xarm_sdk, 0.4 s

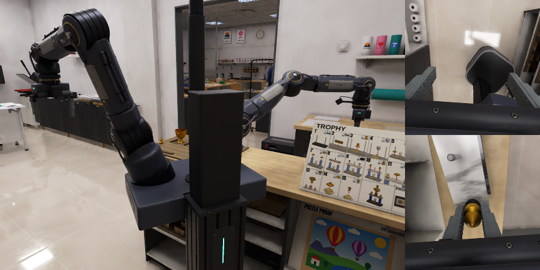R -68 -782 1060, 0 0 -100, 54 -84 0, 25. L 277 440 1184, 0 0 -100, 50 -86 0, 110. Base. Camera -768 320 1361, 88 -40 -27, -42 -91 0
right.set_servo_cartesian([-67.9, -782.3, 1060.3, -179.9, 0.2, 32.5])
right.set_gripper_position(191)
left.set_servo_cartesian([276.9, 439.7, 1183.8, 180.0, -0.1, 30.1])
left.set_gripper_position(850)
base.move(0.0, 0.0, 0.0)

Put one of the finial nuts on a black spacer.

right.set_servo_cartesian([-68.1, -784.2, 1057.8, -180.2, 0.0, -18.3])
right.set_gripper_position(0)
left.set_servo_cartesian([276.9, 439.4, 1184.1, 180.0, -0.1, 30.1])
base.move(0.1, 0.0, 0.0)
